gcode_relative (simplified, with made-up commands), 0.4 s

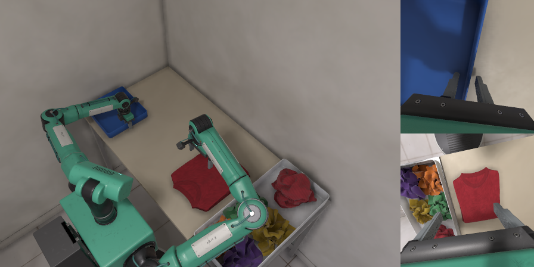R 501 9 375, 0 0 -100, 0 100 0, 110. L 470 639 30, 0 1 -100, 0 -100 -1, 35. Base. Camera -6 -589 1543, 40 47 -79, 76 -65 0

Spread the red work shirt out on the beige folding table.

T1 G91 G1 X5.7 Y-8.1 Z-0.9 A0.2 B-0.3 C0.0 S106.0
T2 G91 G1 X-0.4 Y-0.1 Z9.4
